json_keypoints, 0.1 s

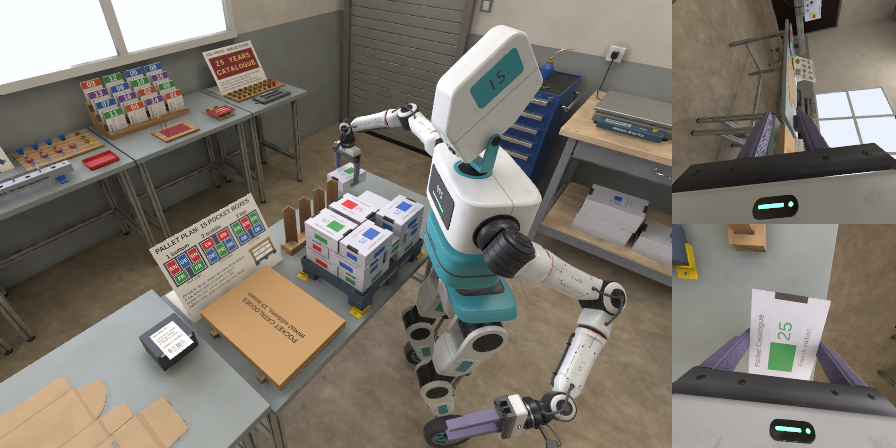R 334 -713 115, 0 -1 -100, 62 -78 1, 111. L 200 490 156, 98 6 -18, 18 1 98, 46. Base. Camera 506 863 1122, -6 -77 -64, -100 8 0
{"right": {"points": [334.5, -712.1, 234.9, 293.4, -662.2, 114.5, 374.8, -764.4, 115.3]}, "left": {"points": [81.7, 483.0, 176.8, 205.4, 490.3, 188.0, 193.9, 489.8, 123.4]}, "base": [0.0, 0.0, 0.000]}

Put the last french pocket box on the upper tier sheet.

{"right": {"points": [328.5, -678.8, 277.9, 297.5, -626.3, 158.3, 358.6, -730.3, 157.6]}, "left": {"points": [81.6, 483.5, 176.3, 205.2, 490.8, 187.5, 193.8, 490.2, 123.0]}}
